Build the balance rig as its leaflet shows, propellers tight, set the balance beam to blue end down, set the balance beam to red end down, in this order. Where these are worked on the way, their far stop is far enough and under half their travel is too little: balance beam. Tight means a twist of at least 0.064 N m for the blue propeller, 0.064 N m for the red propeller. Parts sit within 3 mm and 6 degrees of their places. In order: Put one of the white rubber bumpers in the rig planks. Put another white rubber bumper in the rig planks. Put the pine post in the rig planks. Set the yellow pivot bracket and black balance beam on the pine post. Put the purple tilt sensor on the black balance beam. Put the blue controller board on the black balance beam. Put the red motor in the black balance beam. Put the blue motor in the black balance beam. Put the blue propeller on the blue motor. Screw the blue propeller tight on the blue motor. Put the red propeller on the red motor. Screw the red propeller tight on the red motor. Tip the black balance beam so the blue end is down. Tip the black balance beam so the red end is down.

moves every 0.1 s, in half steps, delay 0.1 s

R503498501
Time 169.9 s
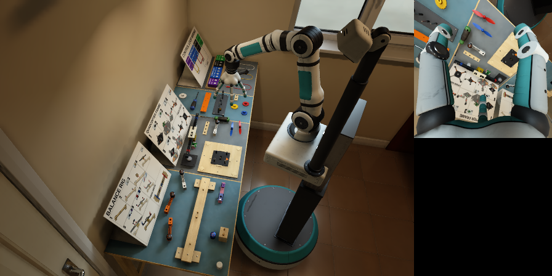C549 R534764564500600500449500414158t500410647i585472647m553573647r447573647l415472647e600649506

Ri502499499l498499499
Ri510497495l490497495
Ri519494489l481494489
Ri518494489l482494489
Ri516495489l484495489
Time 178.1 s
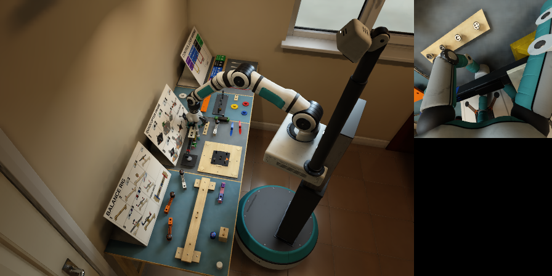C549 R483843571500600500400500506027t500477632i613464629m512516633r488517633l387464629e547710532

Rt500499501m499500500r503496500
Rt500499500r501498500
R503500501t500507495i498501502m495494495r504495495l502501502
Rt500515490i494502505m492488491r507491491l506502505
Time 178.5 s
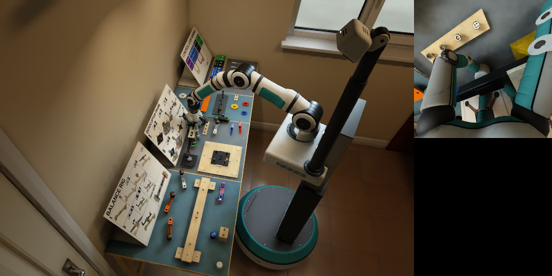C549 R483843571500600500400500506025t500477633i613464629m511516633r489515633l387464629e547710532

Rt500514491
Ri494502505r506491493l506502505
Ri494502505l506502505
R503494501i494502505l506502505
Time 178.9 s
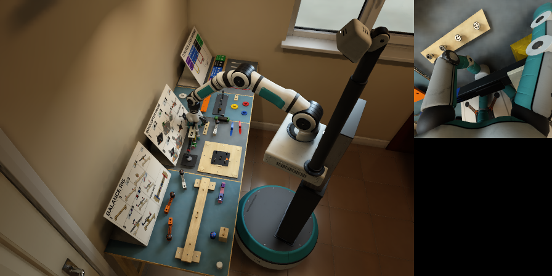C549 R483843571500600500400500506021t500479632i607466634m510514632r490514632l394466635e547711532

R502492504i494502504l506502504
R502492508i494502504l507502504
R504494512502498499500i493502504l507502504
R505494515504496500500i493502504l507502504
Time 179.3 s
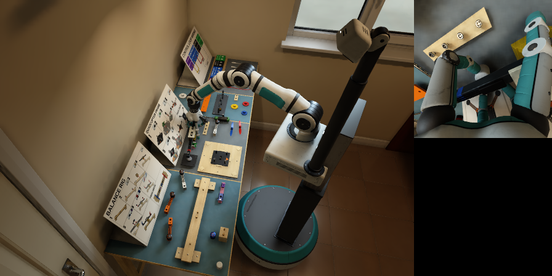C549 R483842572500600501400500506021t500479632i600468639m510514632r490514632l402468640e548710533

R505496518504494500500i493502504m494489492l507502504
R502496517504496500500i493502504l507502503
R503496514506496499500
R505496513
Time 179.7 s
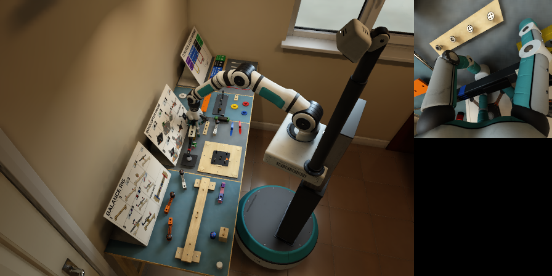C549 R483842576501600504400501502021t500479632i592470644m510514632r490514632l410471644e548710533

R505496511504498498500t500514490m493488490r506489491
R505498509504498498500t500515488m492486489r507488490
R503498505t500517487m491485488r508486489
hold
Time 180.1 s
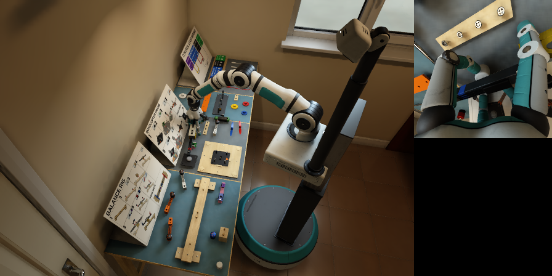C549 R484841578502600507400502501021t500479632i590471645m510514632r491514632l411471645e548711533

hold
Ri502499499l498499499
Ri513496492l486495492
Ri514495491l485495491
Ri514496491l485495491
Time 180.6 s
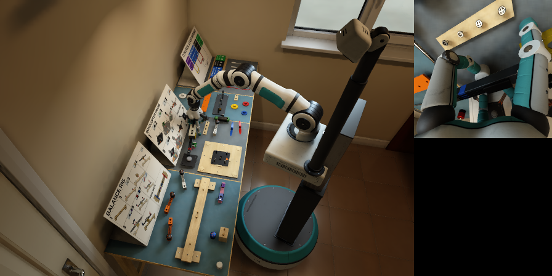C549 R484841578502600507400502501021t500479632i596469642m510514632r491514632l405469641e548711534

Ri512496491l488496491
Ri509497492l491497492
Ri505498495
hold
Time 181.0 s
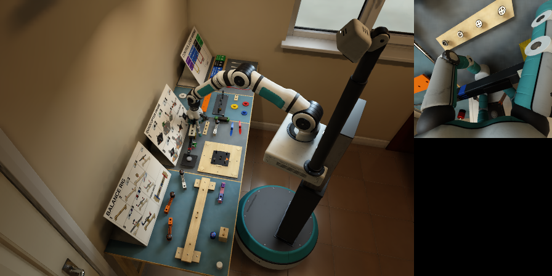C549 R484841578502600507400502501021t500479632i610464631m510514632r491514632l390464631e548711534

hold
hold
R500498504
R497498508
R497500513
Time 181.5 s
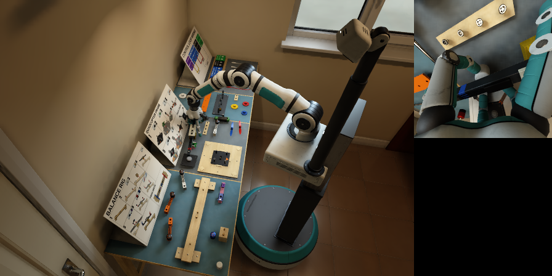C549 R484841579502600507400502501021t500479632i611464630m510514632r491514632l389464630e548711534

R502500517
R504500521501502502500
R502498521501504502500
R505498522500504500500
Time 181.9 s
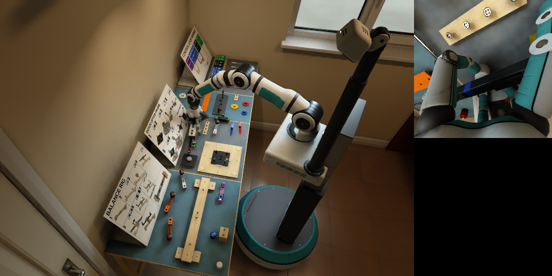C549 R483842583501600507400501502021t500479632i611464630m510514632r491514632l389464630e548713535

R506498524500504500500
R506498524500504500500
R504498525
R503498523
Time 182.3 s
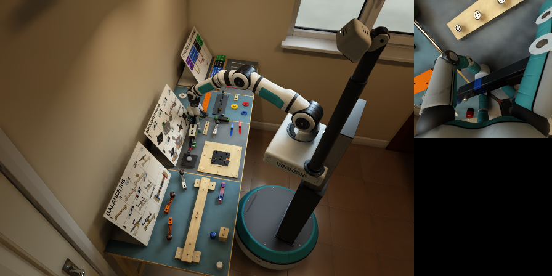C549 R484842588502600507400502505021t500479632i612464630m510514632r491514632l389464630e549716537

R503498523501500502500
R503498523
R503496523
R503496523
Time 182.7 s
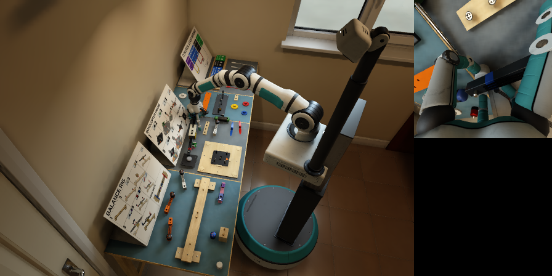C549 R484842593501600507400501505021t500479632i612464630m510514632r491514632l389464630e550719540

R503498523
R502500521
R502498521
R505498522
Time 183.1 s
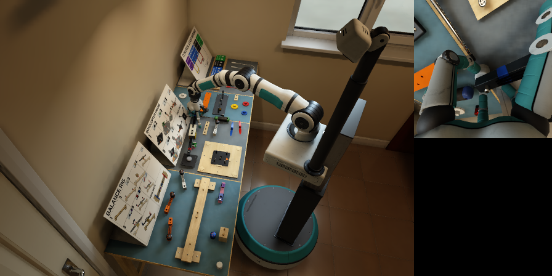C549 R484842598501600507400501505021t500479632i612464630m510514632r491514632l389464630e551722542

R507500523
R506498521
R504496516
R503496510
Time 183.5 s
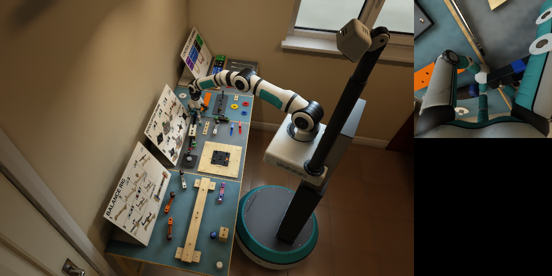C549 R485842603501600507400501505021t500479632i612464630m510514632r491514632l389464630e552725544

R502496508
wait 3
R503498501
R503496501
R504484503
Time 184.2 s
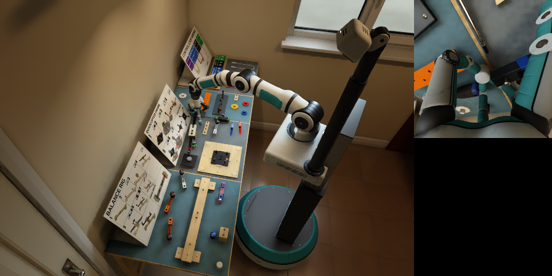C549 R485841604501600507400501505021t500479632i612464630m511514632r491514632l389464630e552727544

R505468506
R507448505498500501500
R511432499496500500500
R513426482496498500500
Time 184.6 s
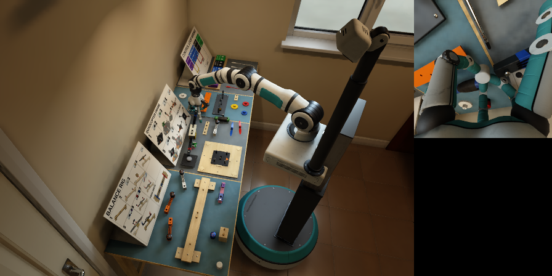C549 R485835606501600507400501505021t500479632i612464630m511514632r491514632l389464630e553722545

R518430464496496500500
R519436445494496501500
R524444432494496501500
R524454423496496500500
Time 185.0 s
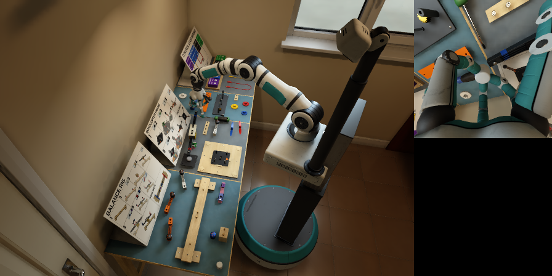C549 R489820598500600503400500502021t500479632i612464630m511514632r491514632l389464630e556704541

R519464418496496500500
R511478416496496500500
R507492413497496499500
R504500411499496498500
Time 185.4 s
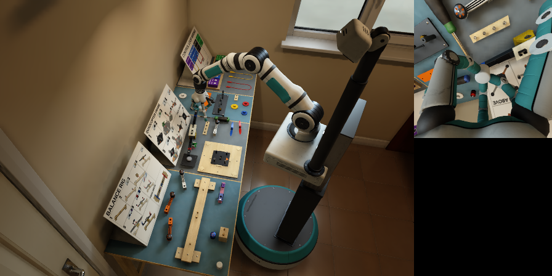C549 R492813580499600501400499499021t500479632i612464630m511514632r491514632l389464630e559688533

R503502409499496498500
R505500408498494501500
R507496409498494501500
R507494409500496500500
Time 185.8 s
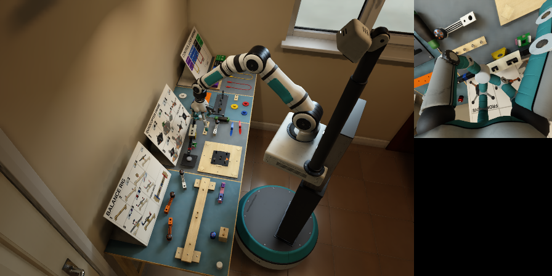C549 R493813560500600501400500496021t500479632i612464630m511514632r491514632l389464630e558681523

R507494409500496500500
R508496410497496499500
R508500410497496499500
R506500407500494500500
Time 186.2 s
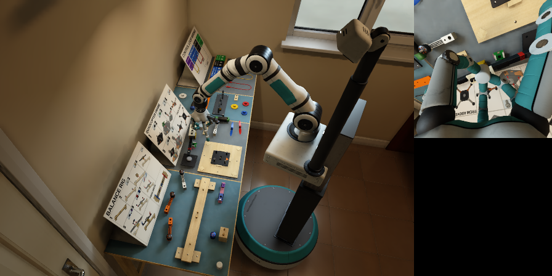C549 R494812540500600501400500492021t500479632i612464630m511514632r491514632l389464630e559675513

R505498408500494500500
R505498408498496501500
R504500411498496501500
R505498412498494501500
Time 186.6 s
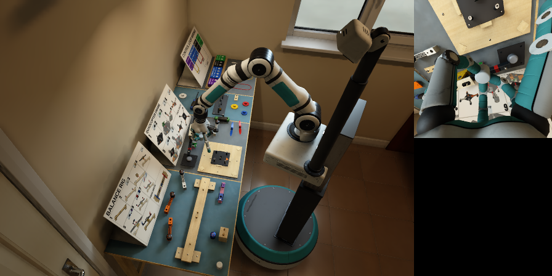C549 R494813519500600501401500489021t500479632i612464630m511514632r491514632l389464630e559672503

R507498413
R506496410500496500500
R502494407499494498500
R505498408
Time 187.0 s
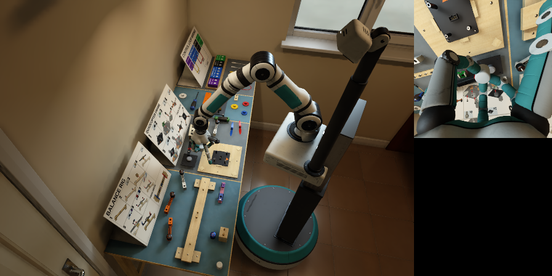C549 R495813499500600501401500485021t500479632i612464630m511514632r491514632l389464630e559670493

R508502410498496501500
R509506412498496501500
R506510411498496501500
R509518412498496501500
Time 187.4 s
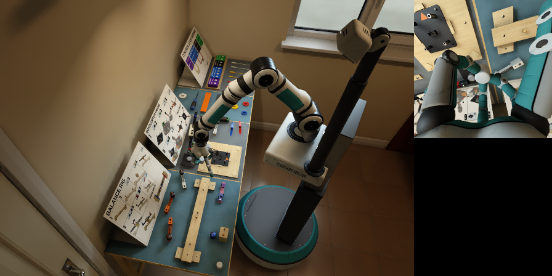C549 R496813478500600501402500482021t500479632i612464630m511514632r491514632l389464630e559670483

R514526412500496500500
R514528412500496500500
R513528419
R509534444498498501500
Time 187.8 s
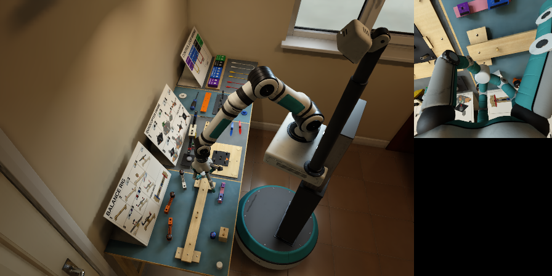C549 R498819458500600501402501479021t500479632i612464630m511514632r491514632l389464630e557674473

R506540468
R503538487
R502528495
R504514500
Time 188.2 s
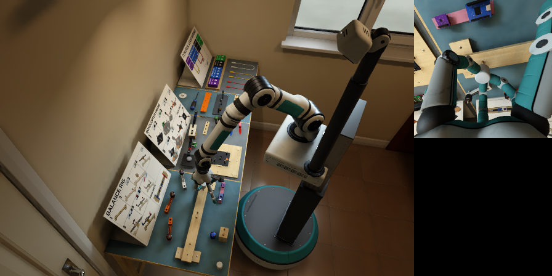C549 R498828450500600501402500478021t500479632i612464630m511514632r491514632l389464630e553680467

R503502501
hold
R503498501
hold
R501500502
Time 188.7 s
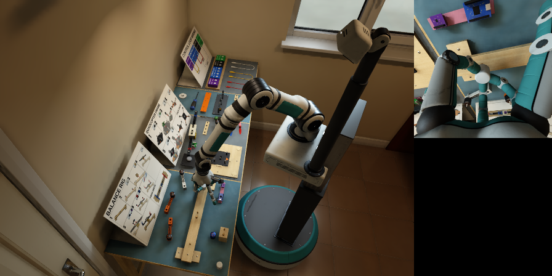C549 R499830449500600500402500478021t500479632i612464630m511514632r491514632l389464630e552682467

R500500504
R497502508
R497504508
R498506505
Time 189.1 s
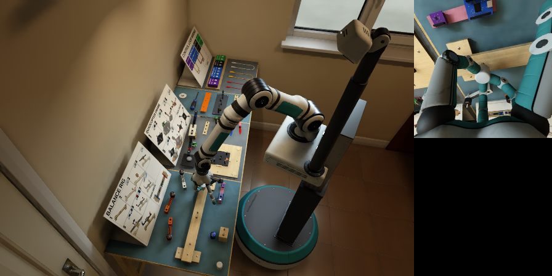C549 R498831451500600500402500478021t500479632i612464630m511514632r491514632l389464630e552682467

R499508503
R501508502
R501506502
R501504502
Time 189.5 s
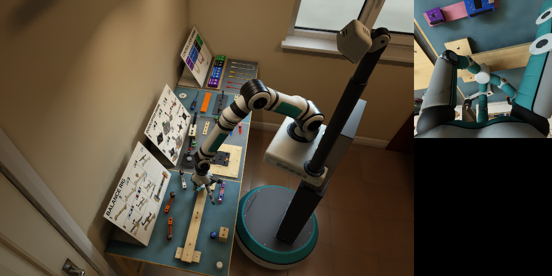C549 R497833451500600500402500478021t500479632i612464630m511514632r491514632l389464630e551684467

R503502501
hold
hold
R503500501
R503502501
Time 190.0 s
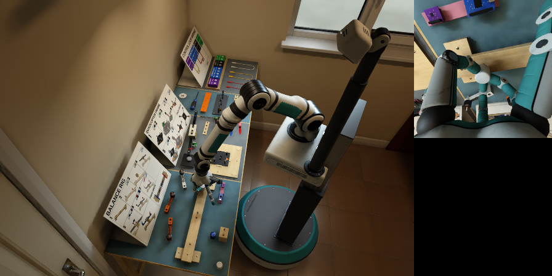C549 R497833451500600500402500478021t500479632i612464630m511514632r491514632l389464630e550684467

R504504500
R504506500
R504510500
R505512502
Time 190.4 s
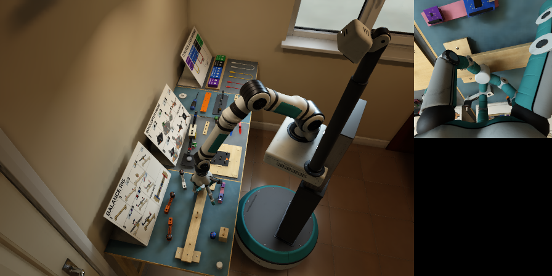C549 R497833451500600500402500478021t500479631i612464630m511514632r491514632l389464630e550685467

R505514502
R504516500
R504516500
R505516502
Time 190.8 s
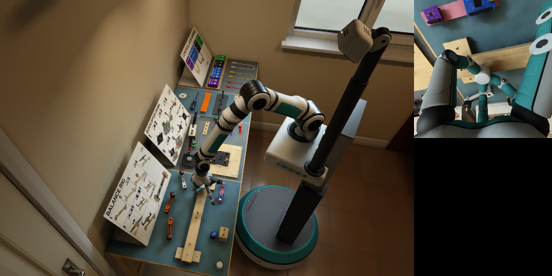C549 R497834451500600500402500478021t500479631i612464630m511514632r490514632l389464630e550685467

R505516502
hold
hold
R507514501
